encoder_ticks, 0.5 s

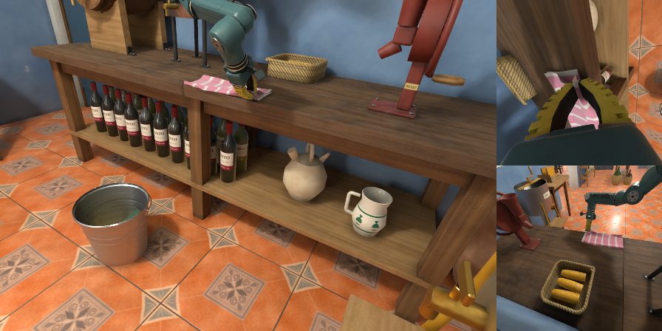R joints -13 3 18 63 38 -96 -18, 304 165 721, -32 55 -77, 39 -67 -64, 3. Torso joints 418. Base. Camera 1064 -292 980, -73 45 -51, 49 87 7
1902,2081,2249,2762,2477,960,1847,3,418,0,0,2048

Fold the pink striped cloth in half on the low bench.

1894,2069,2259,2778,2479,955,1861,28,418,0,0,2048
